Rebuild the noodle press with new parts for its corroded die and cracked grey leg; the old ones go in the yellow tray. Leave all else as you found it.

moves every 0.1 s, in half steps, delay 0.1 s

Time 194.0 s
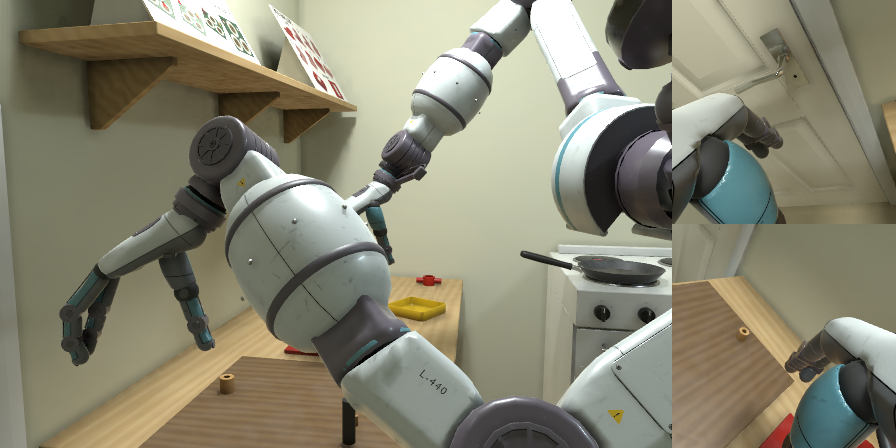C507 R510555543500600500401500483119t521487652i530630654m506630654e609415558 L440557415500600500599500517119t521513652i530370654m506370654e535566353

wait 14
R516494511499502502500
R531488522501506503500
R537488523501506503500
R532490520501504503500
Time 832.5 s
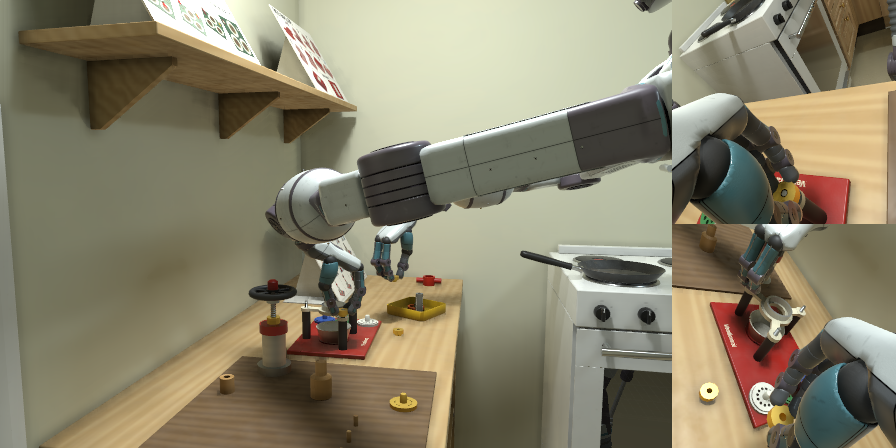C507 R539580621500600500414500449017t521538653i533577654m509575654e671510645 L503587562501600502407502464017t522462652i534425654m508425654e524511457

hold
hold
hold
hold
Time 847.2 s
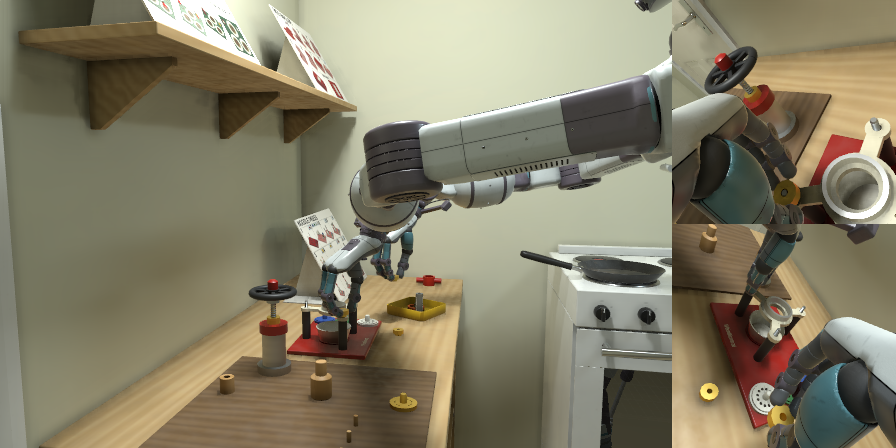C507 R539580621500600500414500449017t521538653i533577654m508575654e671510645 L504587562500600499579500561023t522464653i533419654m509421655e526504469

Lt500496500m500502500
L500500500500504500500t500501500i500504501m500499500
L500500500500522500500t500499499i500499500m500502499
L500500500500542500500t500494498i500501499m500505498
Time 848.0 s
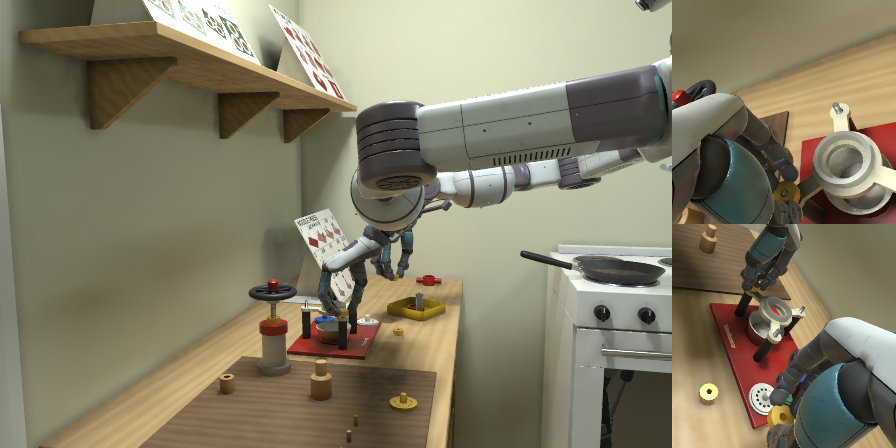C507 R539579621500600500414500449017t521538653i534576654m508575654e671510645 L504587562500600499599500513018t522461653i533423654m509423655e522498459

L499498498502586499500t500487496i499505498m500507497e482472417
L499500498502588499500e486474420
L497500499503588496500e490474427
L497498499503586496500e493470438
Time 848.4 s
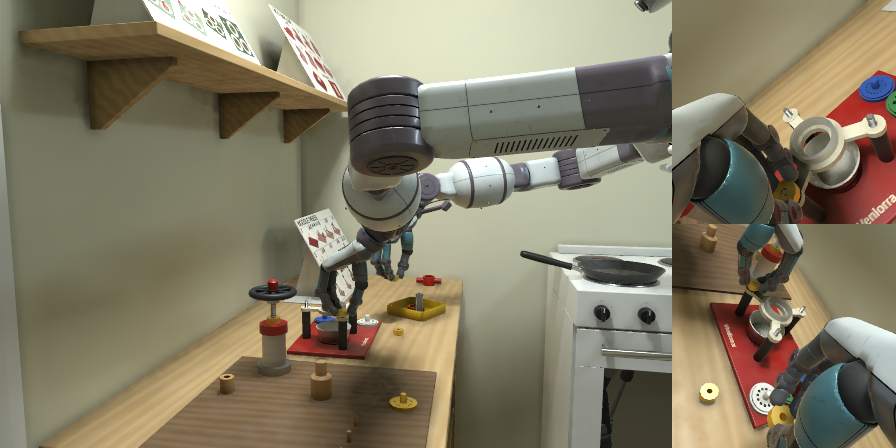C507 R539580621500600500414500449017t521538653i534576654m508575654e671510645 L504587562499600498587500451017t522461653i533423654m509424655e518492444

L499498498503584496500e496466457
L500500500503580496500e498448483
L500500500503566496500e500440504
L500498500501550497500e501450515
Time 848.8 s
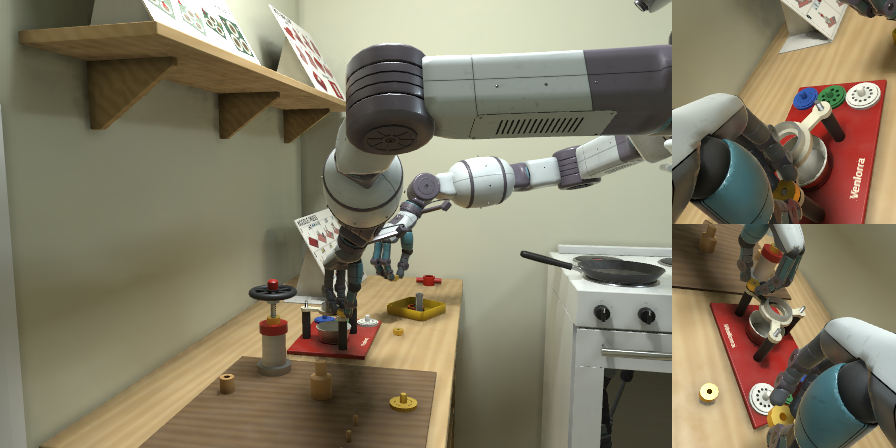C507 R539580621500600500414500449017t521538653i534576654m508575654e671510645 L504587562499600499540499408017t522461653i533423654m509423655e517480436

L500498500501540497500e501466515
L498498501501538497500e501490506
L499498503502538499500e498534487
L501498502500540500500e499578471
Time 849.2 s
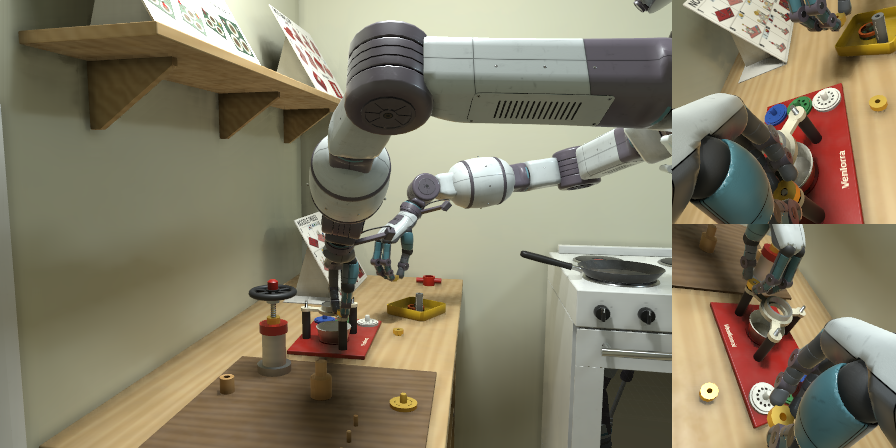C507 R539580621500600500414500449017t521538653i534576654m508575654e671510645 L503587562500600499512499401017t522461653i533423654m509424654e517478437

L500498500500542500500e502600468
L500498500499544498500e505598479
L500498500501548497500e509592495
L501498502502560499500e515600512
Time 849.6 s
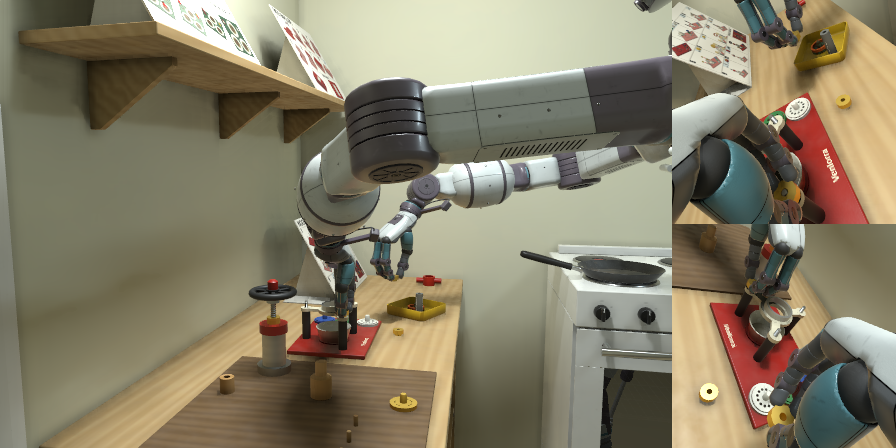C507 R539580621500600500414500449017t521538653i534576654m508575654e671510645 L503587562500600499480499402017t522461653i533423654m509424654e518498433

L501498502500570500500e521594536
L500500500499578498500e518562565
L501500502497584499500e514526589
L501500502498586501500e517506604
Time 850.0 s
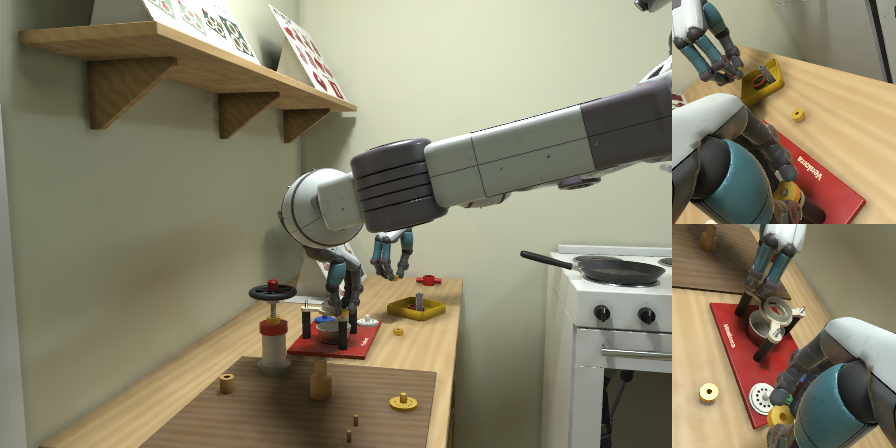C507 R539580621500600500414500449017t521538653i534576654m508575654e671510645 L503587562500600501431501428017t522461653i533423654m509424654e522512444

L501498502498584501500e520496609
L503498501496568500500e519492594
L503500501496546500500e513492570
L503498501496526502500
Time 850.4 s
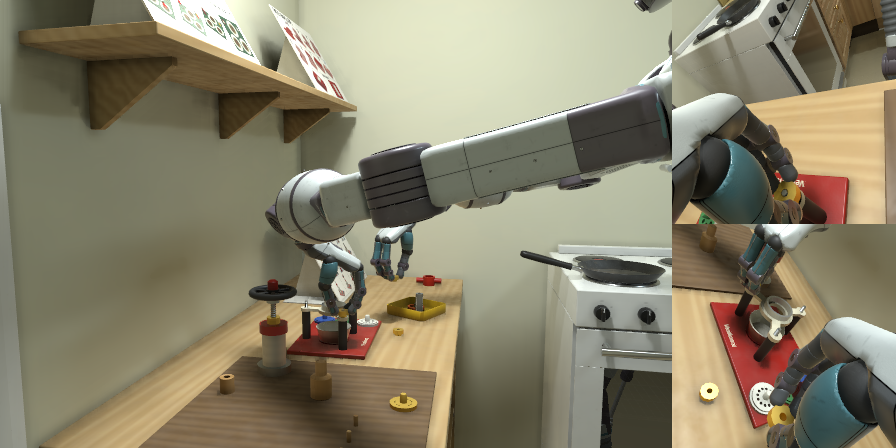C507 R539580621500600500414500449017t521538653i534576654m508575654e671510645 L503587562501600501405501469017t522461653i533423654m509424654e525512462

hold
hold
hold
hold
hold
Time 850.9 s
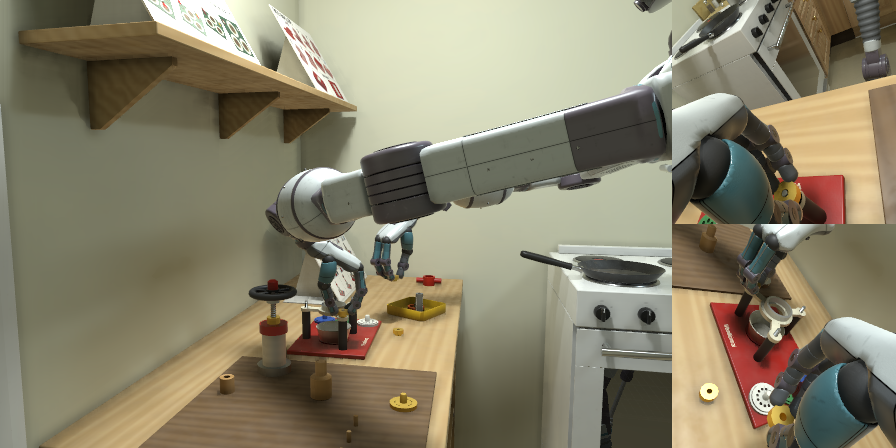C507 R539580621500600500414500449017t521538653i534576654m508575654e671510645 L503587562500600501404501473017t522462653i533423654m509424654e526511464

Lt500490498i500503500m500505498
Lt500496499i500501500m500502499
Lt500500499i500499500m500499500
Lt500500499
Lt500500499i500499500m500499500
Lt500500501i500499500m500499500
Lt500502500i500497500m500496500
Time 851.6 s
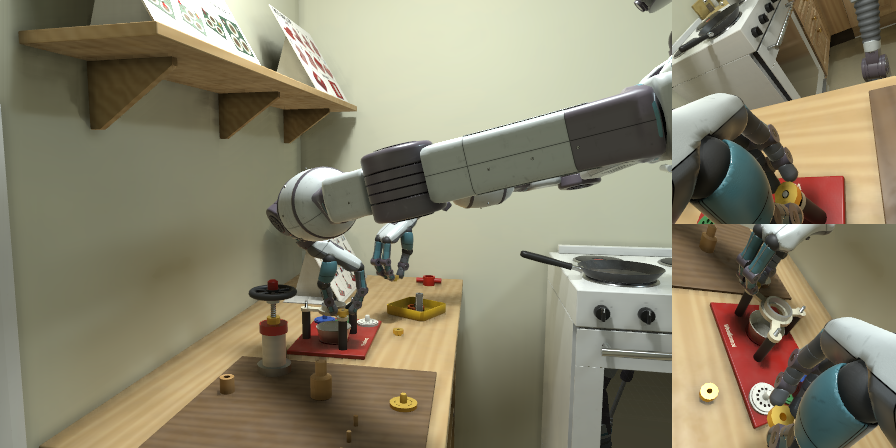C507 R539580621500600500414500449017t521538653i534576654m508575654e671510645 L503587562500600500404500473022t522465653i533422654m509423654e526511464

Lt500503500i500496500m500495500
Lt500504500i500498500
Lt500502500i500498500m500497500
Rt501513497i498492498m501496499 L500500500500496500500i500498500m500498500
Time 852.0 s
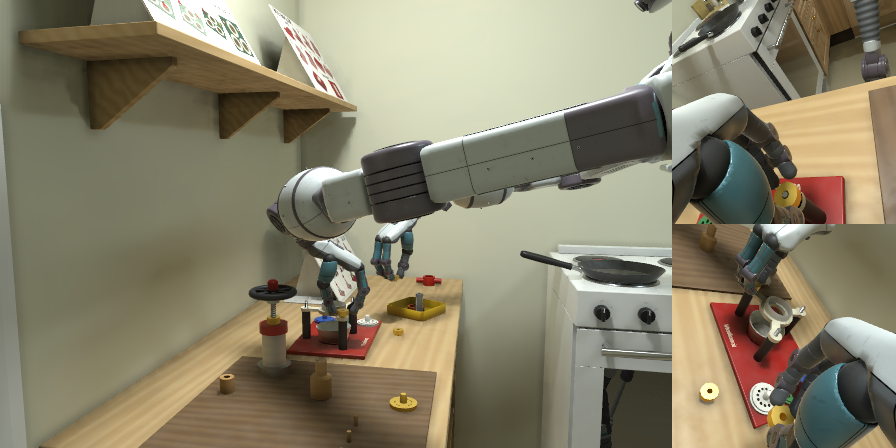C507 R539580621500600500414500449017t521538653i534576654m508575654e671510645 L503587562500600500404500473029t522468653i533419654m509418654e526511464

L499500498500476500500m500498500
L499500498500452500500i500498500
L498500496500428500500e480504409
L498500496501414502500i500499501e481496393
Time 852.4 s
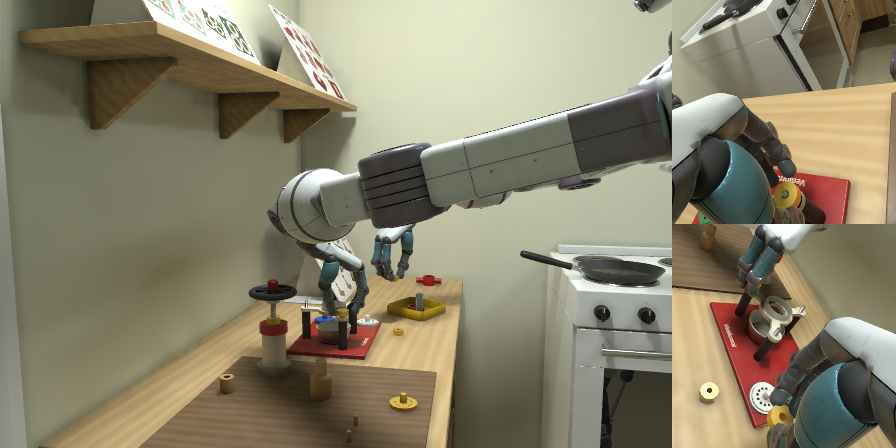C507 R539580621500600500414500449017t521539653i533577654m509576654e671510645 L503588562500600498417499444031t522468653i533416654m509416655e523512453

L498498496503410501500e483490392
L502496499504414500500e484472407
L503498501504424500500e484452429
L501496502504434500500e484426455
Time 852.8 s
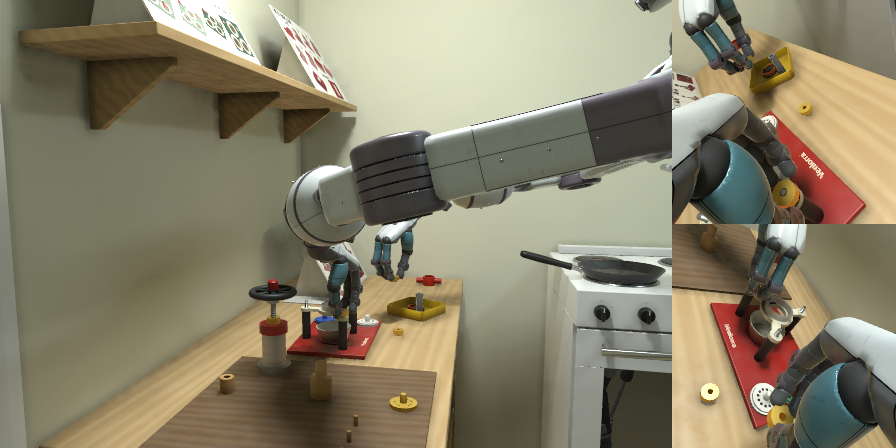C507 R539580621500600500414500449017t521539653i533577654m509576654e671510645 L503587562500600498464498407032t522468653i533416655m509416655e520506435

L502500499503440501500e485406479
L501500497503444501500e488394499
L499498498503450501500e494408510
L499500498502456499500e499444507
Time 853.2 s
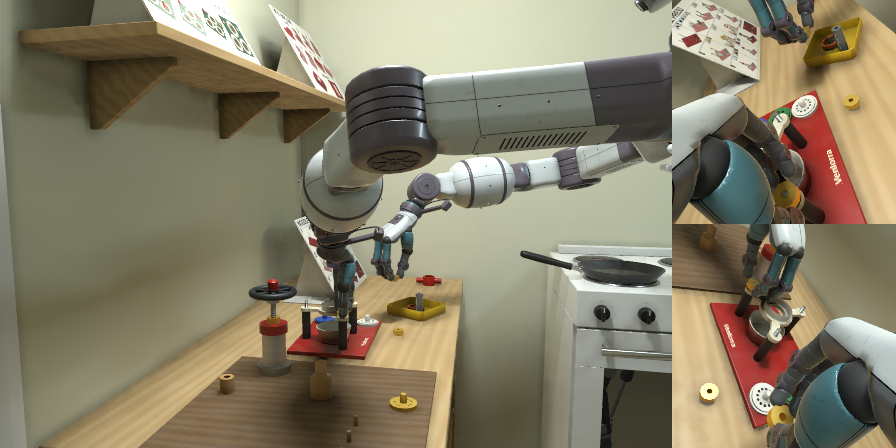C507 R539579621500600500414500449017t521539653i533577654m509576654e671510645 L503587562500600499505499400032t522468653i533416655m509416654e517486434

L502502499500460500500e500470504
L500500500500460500500
L502500499500454500500
L503500501501446502500
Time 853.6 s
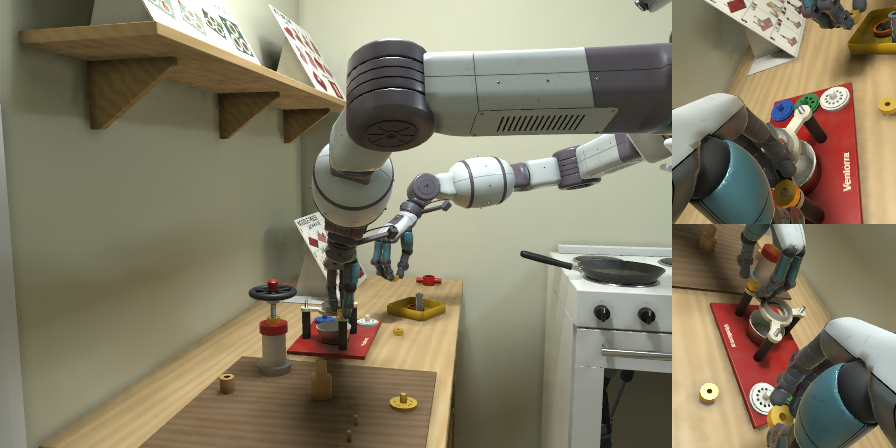C507 R539580621500600500414500449017t521539653i533577654m509576654e671510645 L504588562501600499536499407032t522468653i533416655m509416654e517483434

L501498502499442503500
L500500500499432503500e502536513
L498500501499418503500e503534532
L502500504499408503500e505536554
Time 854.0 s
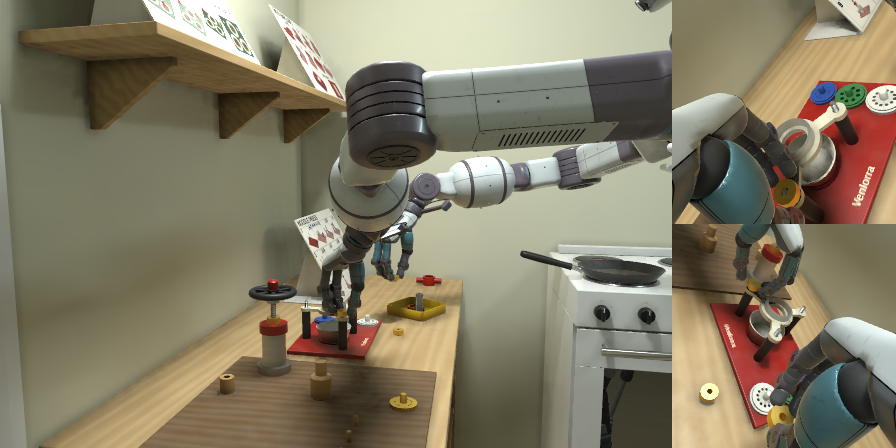C507 R539580621500600500414500449017t521539653i533577654m509576654e671510645 L504587561501600500571499429032t522468653i533416655m509416654e518489434

L502500504499404503500e510534571
L502500504498404501500e514530585
L501498502496404502500e520530591
L503502501496404500500e523536594
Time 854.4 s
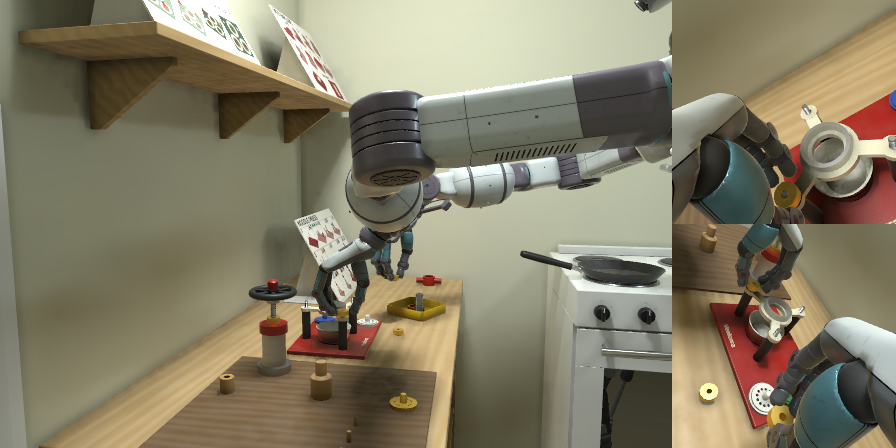C507 R539580621500600500414500449017t521539653i533577654m509576654e671510645 L504587562501600501600499500032t522468653i533416655m509416654e520498451

L501502502496404500500e528540594
L503502501494416501500e528536582
L503500501494438501500e522526561
L503500501496464500500e515516537
